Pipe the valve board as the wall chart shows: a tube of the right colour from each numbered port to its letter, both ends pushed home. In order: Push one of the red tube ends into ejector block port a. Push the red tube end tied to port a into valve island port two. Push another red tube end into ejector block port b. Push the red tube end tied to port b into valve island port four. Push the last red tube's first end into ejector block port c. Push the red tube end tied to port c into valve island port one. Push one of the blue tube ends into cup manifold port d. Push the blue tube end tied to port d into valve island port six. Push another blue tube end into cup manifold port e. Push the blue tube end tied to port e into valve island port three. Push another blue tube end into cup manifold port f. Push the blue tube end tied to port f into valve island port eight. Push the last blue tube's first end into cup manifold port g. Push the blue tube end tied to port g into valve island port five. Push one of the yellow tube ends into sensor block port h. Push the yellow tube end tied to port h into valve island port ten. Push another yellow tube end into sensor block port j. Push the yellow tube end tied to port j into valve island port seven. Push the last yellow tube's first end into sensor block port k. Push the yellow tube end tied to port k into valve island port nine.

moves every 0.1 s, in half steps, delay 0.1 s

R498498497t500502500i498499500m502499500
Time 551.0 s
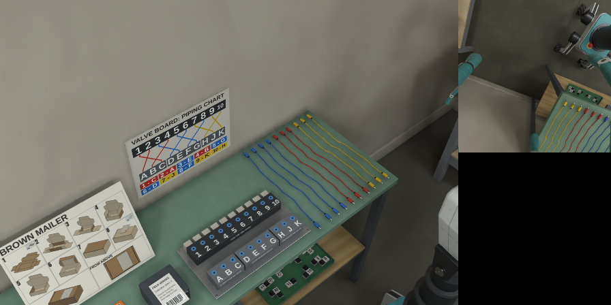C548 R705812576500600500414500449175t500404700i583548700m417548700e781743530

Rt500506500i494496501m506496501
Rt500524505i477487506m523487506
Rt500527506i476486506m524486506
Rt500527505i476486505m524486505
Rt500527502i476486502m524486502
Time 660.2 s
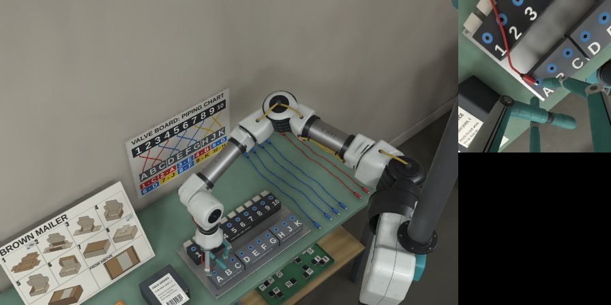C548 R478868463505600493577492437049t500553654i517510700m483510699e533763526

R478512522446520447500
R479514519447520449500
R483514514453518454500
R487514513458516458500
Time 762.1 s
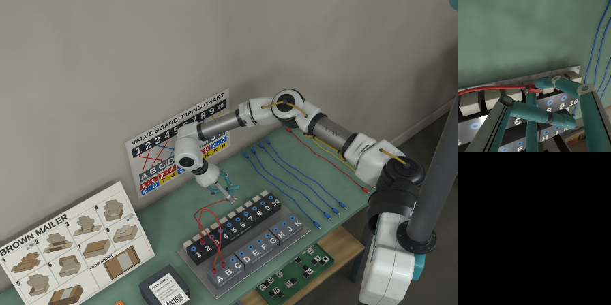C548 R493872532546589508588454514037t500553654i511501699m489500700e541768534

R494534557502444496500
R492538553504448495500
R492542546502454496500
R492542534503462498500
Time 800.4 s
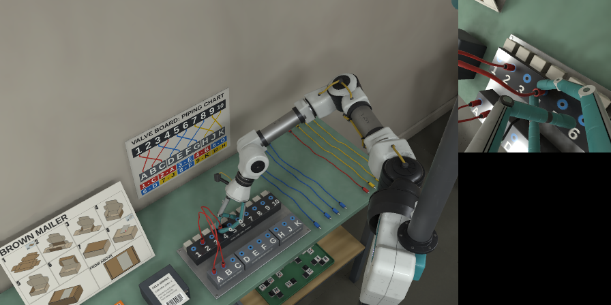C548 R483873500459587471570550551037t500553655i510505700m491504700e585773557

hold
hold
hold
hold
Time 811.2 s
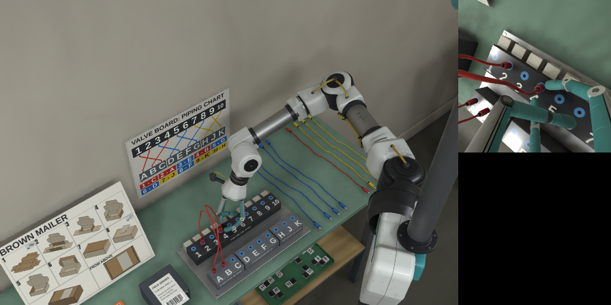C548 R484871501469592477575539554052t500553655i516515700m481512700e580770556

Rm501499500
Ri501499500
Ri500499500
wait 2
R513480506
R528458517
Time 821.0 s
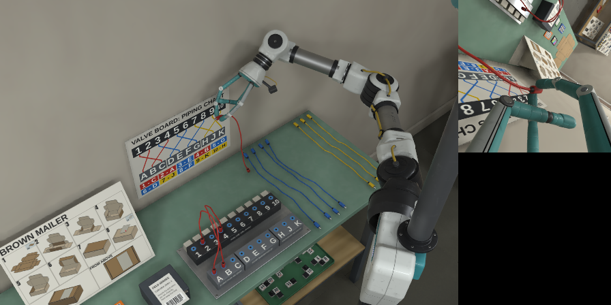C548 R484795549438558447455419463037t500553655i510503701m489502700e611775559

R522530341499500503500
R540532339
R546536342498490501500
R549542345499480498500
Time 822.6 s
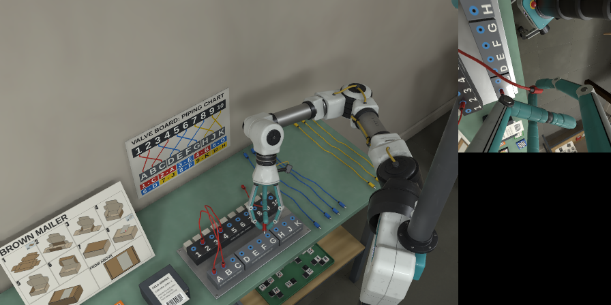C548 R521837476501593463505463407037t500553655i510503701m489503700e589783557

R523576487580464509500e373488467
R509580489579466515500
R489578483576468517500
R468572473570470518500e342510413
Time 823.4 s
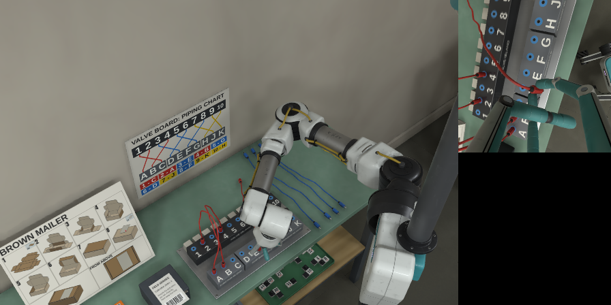C548 R513861472485591539534542416037t500553655i510503701m489503700e537780530

R488552467
R500544478
R504528488
hold
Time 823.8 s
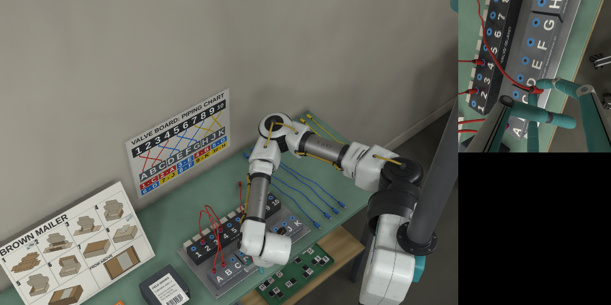C548 R511869468482588544534547419037t500553655i510503701m489503700e530781522

hold
hold
hold
hold
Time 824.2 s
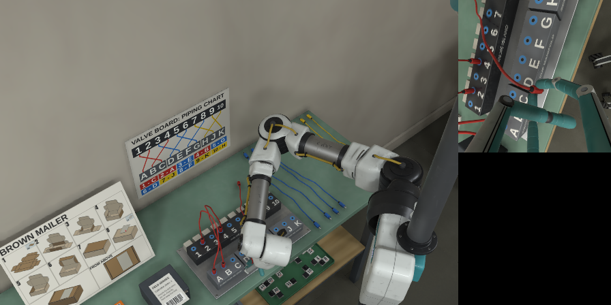C548 R511869468482588543534547419037t500553655i510503701m489503700e530782522

hold
hold
hold
hold
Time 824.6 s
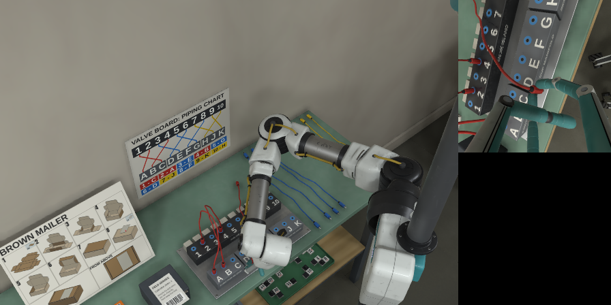C548 R511869468482588543534547418037t500553655i510503701m489503700e530782522

hold
hold
hold
hold
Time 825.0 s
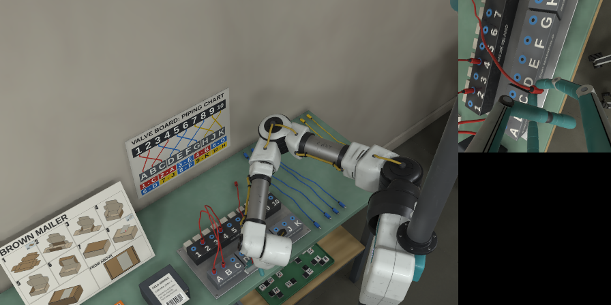C548 R511869468482588543534547418037t500553655i510503701m489503700e530782522

R500500500493502497500
R500502500486504493500
R499506503476506489500
R499510503467508486500
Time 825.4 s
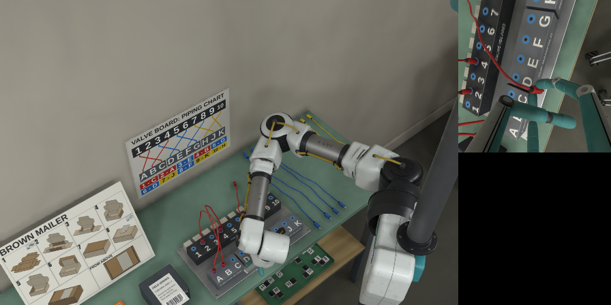C548 R511870467485591539534542416037t500553655i510503701m489503700e532782524

R499512506458510484500
R499514506455510482500
R497516507455510482500
R499518506455510482500
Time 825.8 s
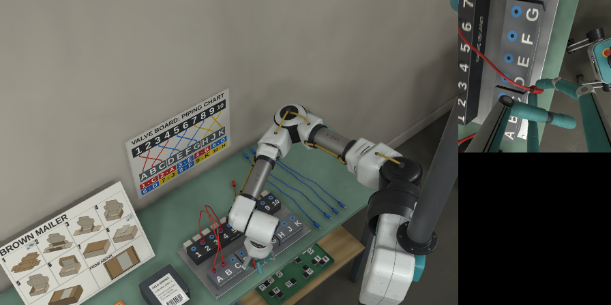C548 R512873467497599514532515406037t500553655i510503701m489503700e546784537

R498520504458508484500
R498522504464508485500
R498526501475506490500
R500528500484504494500
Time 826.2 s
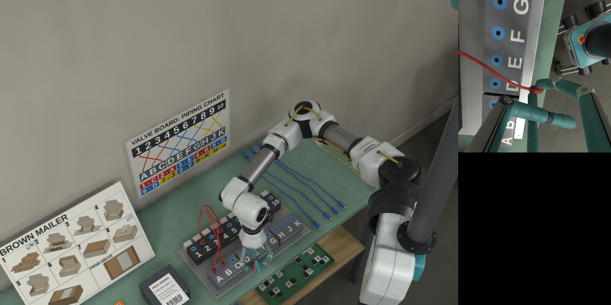C548 R512876467505600494528493404037t500553655i510503701m489503700e555787543

R501526497
R501520497
hold
R502504499
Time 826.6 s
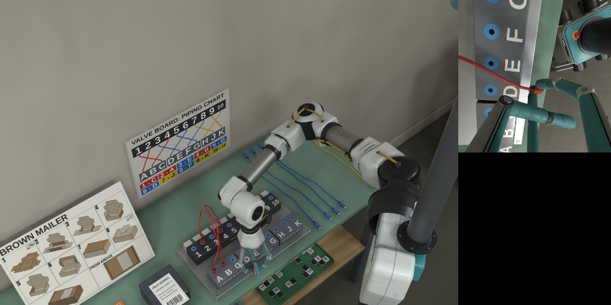C548 R512881466507599489527488404037t500553655i510503701m489503700e558791544

hold
hold
hold
Ri505503500m495503500
Ri504502499m496503499
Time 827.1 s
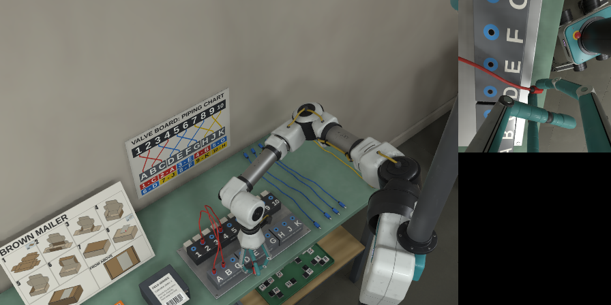C548 R512881467507599489527488404037t500553655i510503701m489503700e558791544

Ri504502499m496502499
Ri505503500m495503500
Ri504505500m497504500
hold
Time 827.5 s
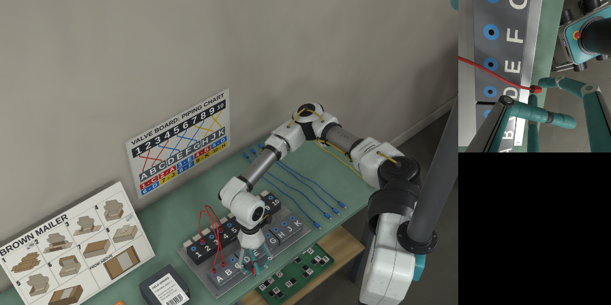C548 R512881467507599489527488404046t500553655i516506700m483506700e558791544

Rm500502500
Ri500501500
Rm500501500
hold
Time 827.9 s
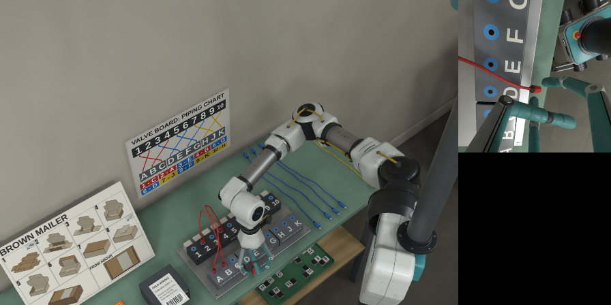C548 R512881467507599489527488404049t500553655i518510700m482509700e558791544

hold
hold
hold
hold
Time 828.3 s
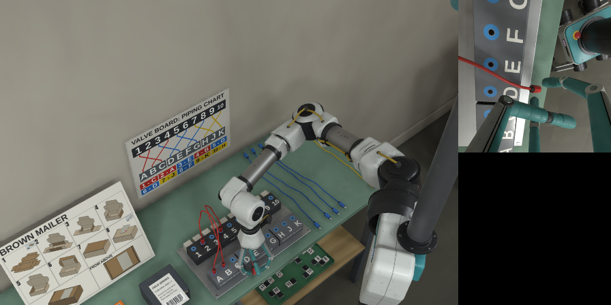C548 R512881467507599489527488404049t500553655i518510700m482510700e558791544

hold
hold
R498504504490504499500e523500513
R498510511480510499500
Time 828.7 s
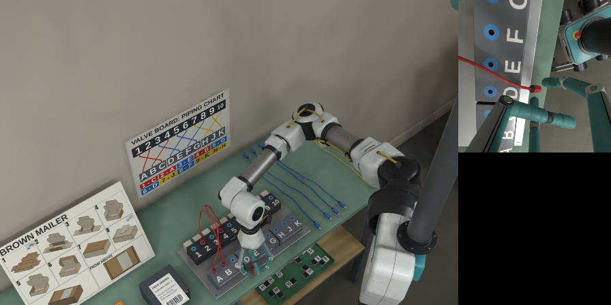C548 R512881467507599489527488404049t500553655i518510700m482510700e559791544

R498512516473514499500
R501506512471514500500
R501502504
hold
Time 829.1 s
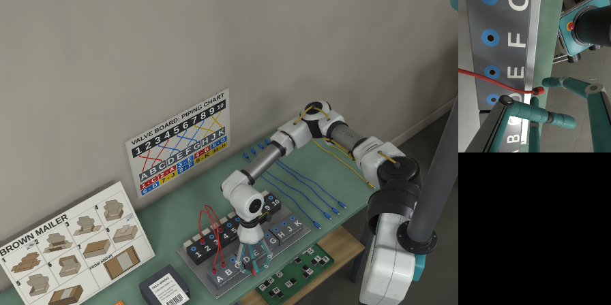C548 R511883468507597476521475405049t500553655i518510700m482510700e566792548

hold
hold
R501498497
hold
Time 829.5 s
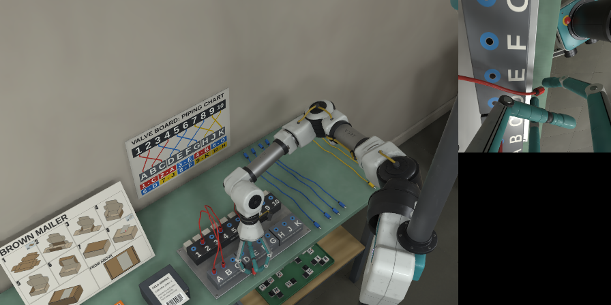C548 R511883468506596472519471406049t500553655i518510700m482510700e568793549

Ri495497501m505498501
hold
Ri494497500m505497501
Ri493496499m507496499
Ri495497499
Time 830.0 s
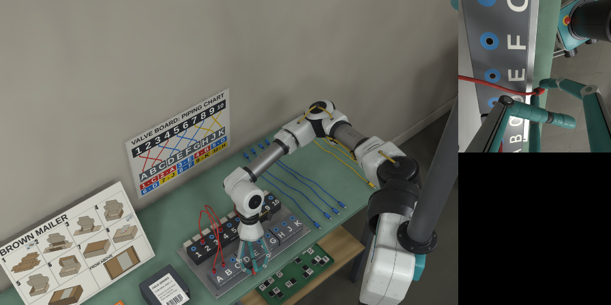C548 R511883468506596472519471406041t500553655i512507701m487507701e568793549

Ri494497498m507497498
Ri491497497m509496497
Ri488497496m510497497
Ri488499496m512498496
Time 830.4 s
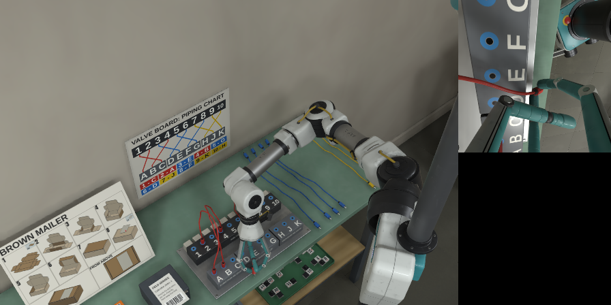C548 R511883468506596472519471406038t500553655i511504700m489505700e568793549

Ri487500496m513500496
Ri486501496m514501496
hold
hold
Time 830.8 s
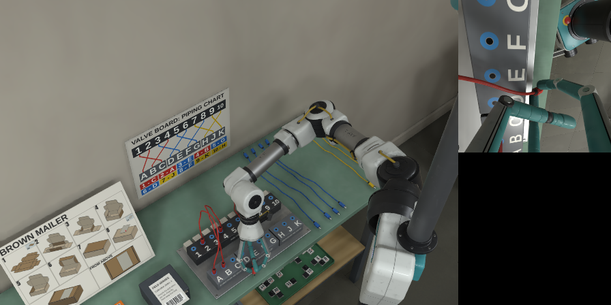C548 R511883468506596472519471406038t500553655i510505700m489505700e568793549

R502480496504498502500
R503462493509494506500
R501442490517486511500
R498434487525480512500
